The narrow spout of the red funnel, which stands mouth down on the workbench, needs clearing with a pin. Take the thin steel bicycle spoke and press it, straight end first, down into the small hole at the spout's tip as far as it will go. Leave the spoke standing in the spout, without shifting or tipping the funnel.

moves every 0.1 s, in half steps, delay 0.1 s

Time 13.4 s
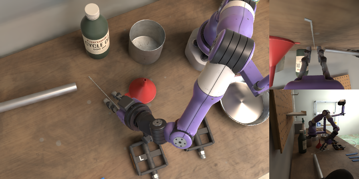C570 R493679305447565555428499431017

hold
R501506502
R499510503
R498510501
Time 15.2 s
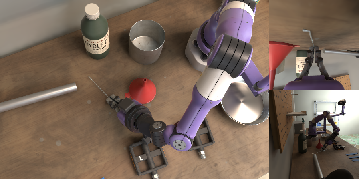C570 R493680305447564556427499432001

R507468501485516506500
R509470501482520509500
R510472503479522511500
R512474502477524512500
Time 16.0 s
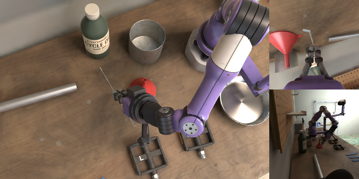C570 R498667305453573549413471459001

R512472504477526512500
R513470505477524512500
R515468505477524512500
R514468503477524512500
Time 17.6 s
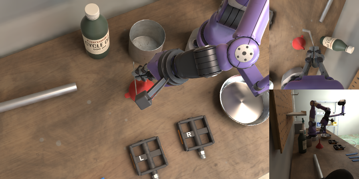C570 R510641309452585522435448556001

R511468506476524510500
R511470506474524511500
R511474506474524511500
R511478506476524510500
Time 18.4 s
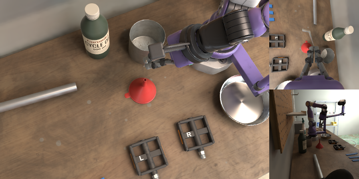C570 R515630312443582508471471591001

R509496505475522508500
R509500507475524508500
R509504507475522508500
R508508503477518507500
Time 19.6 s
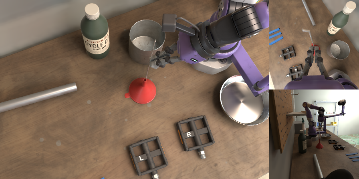C570 R518634314437577500499500600001

R500502500499500503500
R500506500
R500510500498502501500
R499510498498504501500
R499512498500504500500
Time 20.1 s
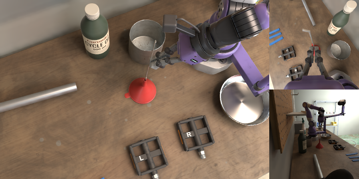C570 R518636314436577499500501600001

R500510500
R501504502500502500500
hold
R500500500
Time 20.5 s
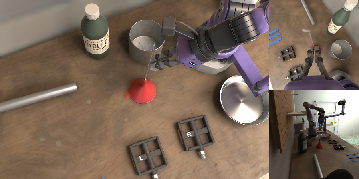C570 R518637314435576501502501600001

hold
R499502498500502500500
R499508498500506500500
R499516498500512500500
R499526498500518500500
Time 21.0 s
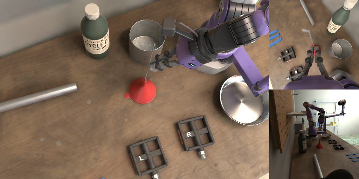C570 R518638314436576502505501600001

R501534497500524500500
R501538497500528500500
R500538496500528500500
R500538496500528500500
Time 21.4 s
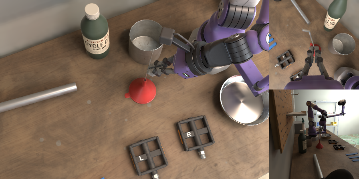C570 R518645313437576514522501597001

R498538496500528500500
R499536498499526498500
R499530498497522499500
R499522498498516501500
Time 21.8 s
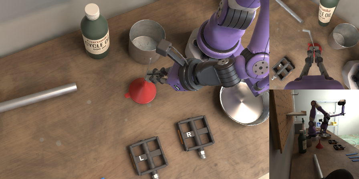C570 R518654312441576527543500590001

R499514498500510500500
hold
hold
hold
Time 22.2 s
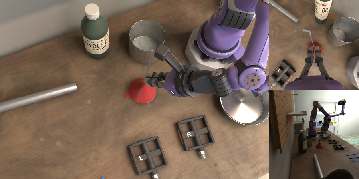C570 R518657312444576532550501587001

R500504500500502500500
R500508500
R500510500500504500500
R500510500
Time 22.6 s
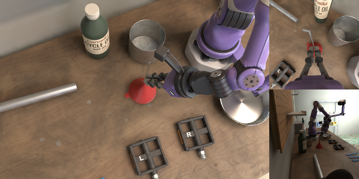C570 R518658312444576533551501586001

R500500500500498500500
hold
hold
hold
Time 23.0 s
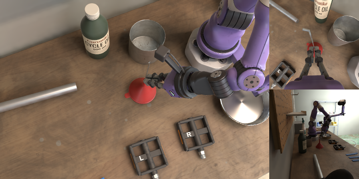C570 R518658312444576533551501586001

hold
hold
R500500500500500500528
hold
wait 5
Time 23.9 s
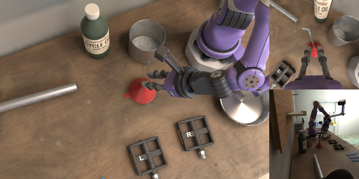C570 R518658312444576533551501586030

hold
R504498498499500498500
R511490495498500494500
R518480491494500490500
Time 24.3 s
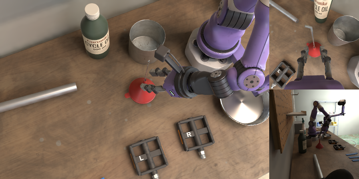C570 R518658312444576532551501586034

R526470485491500484500
R535464479490500480512
R537462478487500479500
R531466481488500481500
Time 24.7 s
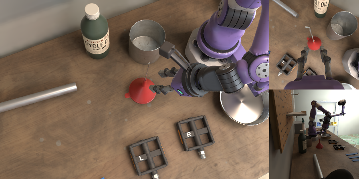C570 R524652309453584527551501586034

R523476486492500486500
R514486492496500491500
R507494495
hold
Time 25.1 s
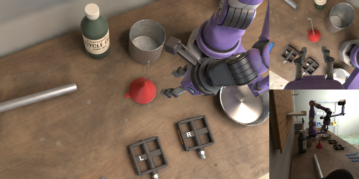C570 R529646306462590521551501586046

hold
hold
hold
hold
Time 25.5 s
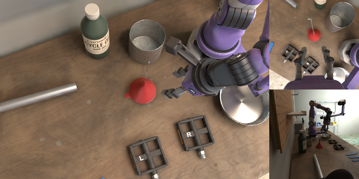C570 R529646305463590521551501586046

hold
hold
hold
hold
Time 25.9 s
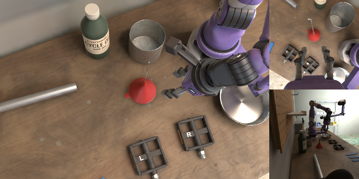C570 R529646305463590521551501586046

done
